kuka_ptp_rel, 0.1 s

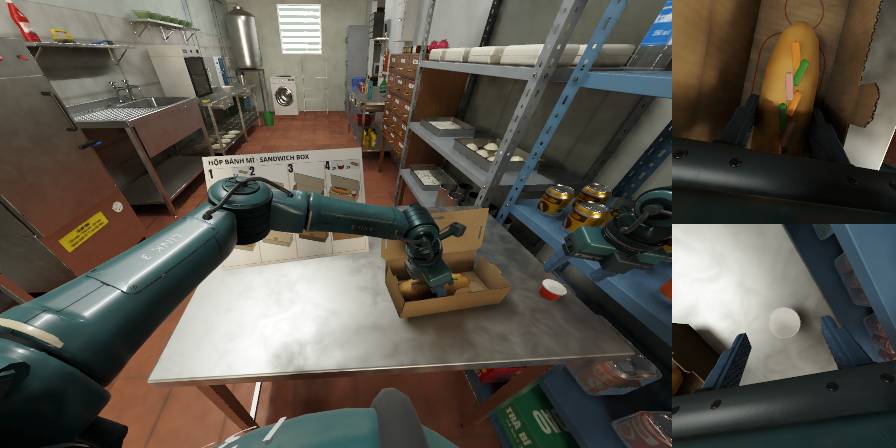R joints 89 63 -91 83 -96 75 26, 550 -421 914, 25 -2 -97, -9 -100 0, 78. L joints 87 1 -102 74 -93 53 7, 496 -139 853, 16 -39 -91, -92 -38 1, 53. Torso joints 353. Base. Camera 114 19 1295, 78 17 -60, 21 -98 0

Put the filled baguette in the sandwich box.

L: PTP_REL {A1 -0.55, A2 -0.17, A3 -0.21, A4 -0.57, A5 -0.21, A6 -0.36, A7 -0.34}
L: GRIP(47.9)
